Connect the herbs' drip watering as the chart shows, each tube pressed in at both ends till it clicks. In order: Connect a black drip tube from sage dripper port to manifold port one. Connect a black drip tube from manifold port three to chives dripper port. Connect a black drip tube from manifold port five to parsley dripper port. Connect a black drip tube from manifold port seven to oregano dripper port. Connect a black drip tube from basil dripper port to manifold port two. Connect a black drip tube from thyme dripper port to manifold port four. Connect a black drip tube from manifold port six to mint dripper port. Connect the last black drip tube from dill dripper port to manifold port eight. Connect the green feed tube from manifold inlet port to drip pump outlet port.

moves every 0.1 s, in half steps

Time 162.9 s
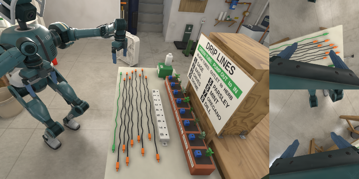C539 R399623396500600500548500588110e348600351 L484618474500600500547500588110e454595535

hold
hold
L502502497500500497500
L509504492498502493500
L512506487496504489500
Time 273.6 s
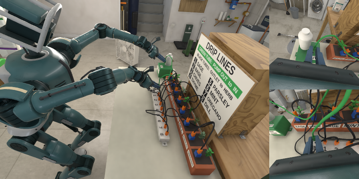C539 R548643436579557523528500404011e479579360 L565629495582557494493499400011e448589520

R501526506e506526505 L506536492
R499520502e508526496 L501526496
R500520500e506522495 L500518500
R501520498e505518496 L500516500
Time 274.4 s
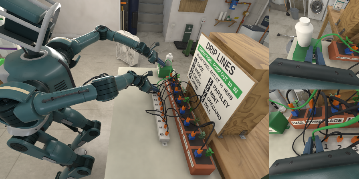C539 R547649436580555524528501404011e481587360 L566636495584554494493500400011e449592520

R503528500 L500526497
R503516500 L500514500
R501504498 L500502500e500486497
R501502498 L500498500
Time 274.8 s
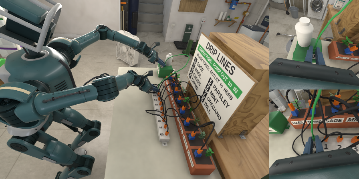C539 R547649436579556524528501404011e481587359 L566636495582557494493499400011e449591520

hold
hold
hold
R501500498
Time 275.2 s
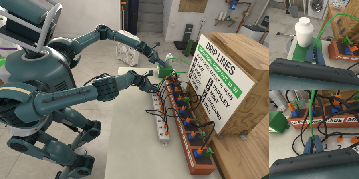C539 R547649436579557524528501404011e481587359 L566636495582557494493499400011e450591520

R500498500499500502514 L500498500500500500514
R500498500500500500506 L500498500500500500506
hold
hold
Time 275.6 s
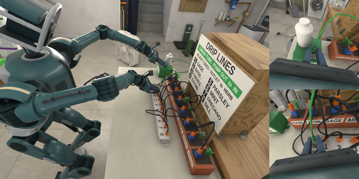C539 R547649436579557524528501404017e481586359 L566635495582557494493499400017e450591520

R498500499 L497498500
R490492497 L483488502
R480480493 L468474503
R470470490 L451458505
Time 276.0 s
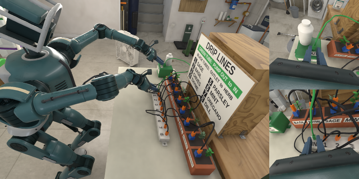C539 R544646435579557524528501404017e481584358 L561631496582557494493499400017e446590522

R462466487497500500505e492460484 L438450506500500500505
R459464484e489454482 L431450508
R459464482500500500503 L429452511500500500503
R459468482 L431456515
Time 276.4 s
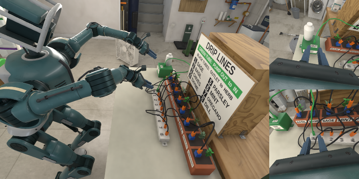C539 R535638432579557524528501404025e479576353 L546620498582556494493499400025e432590529

R463472480500500500505 L437460517500500500505
R466476482 L444466518
R469480484500500500503 L448472516500500503503
R475484484 L456478515
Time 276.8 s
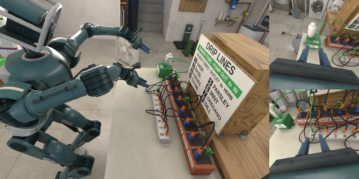C539 R528633428579557524528501404033e477570348 L533613501582557494493499400033e420594533

R480488487 L466482512
R489492492 L480490507
hold
hold
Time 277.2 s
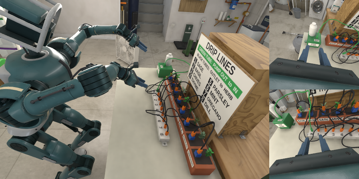C539 R526632426579557524528501404033e476568346 L530611503582557494493500400033e416596534

hold
hold
hold
hold
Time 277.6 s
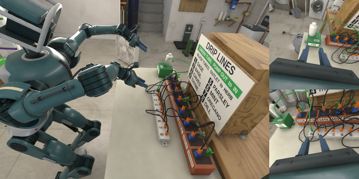C539 R526632426579557523528500404033e476568346 L530611503582557494493499400033e416596534

hold
hold
hold
hold
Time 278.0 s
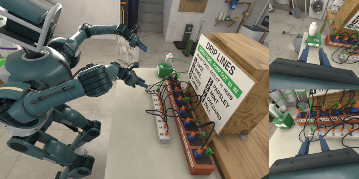C539 R526632426579557523528500404033e476568346 L530611503582557494493499400033e416596534

done
